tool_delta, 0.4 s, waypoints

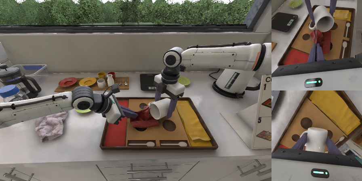R 133 404 348, -1 100 -6, 51 -5 -86, 76. L -8 417 328, 62 72 31, 45 1 -90, 4. Base. Head -3 39. Camera 467, 0 63 78, 100 0 0

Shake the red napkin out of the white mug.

R524503493501504507461 L474491495501490498496 B500500500
